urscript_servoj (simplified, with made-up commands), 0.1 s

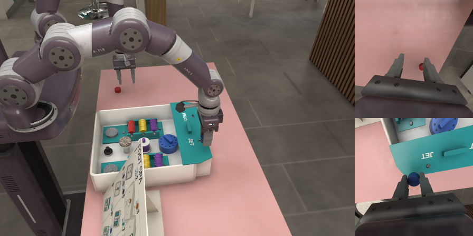R joints -2 56 11 70 0 43 2, 565 -170 948, 0 0 -100, 0 100 0, 31. L joints 25 18 56 104 5 2 60, 294 297 897, 0 0 -100, -100 -2 0, 50. Torso joints 803. Base. Camera 380 -839 1637, 10 75 -66, 99 -13 0
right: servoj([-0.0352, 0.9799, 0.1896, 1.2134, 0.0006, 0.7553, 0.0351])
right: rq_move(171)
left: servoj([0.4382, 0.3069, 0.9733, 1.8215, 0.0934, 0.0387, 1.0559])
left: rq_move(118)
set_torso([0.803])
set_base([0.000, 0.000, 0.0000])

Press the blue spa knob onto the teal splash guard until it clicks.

right: servoj([-0.0722, 0.9743, 0.1837, 1.2267, -0.0006, 0.7550, 0.0643])
right: rq_move(192)
left: servoj([0.6065, 0.3874, 0.9319, 1.8386, -0.0474, -0.0183, 1.0288])
set_torso([0.802])
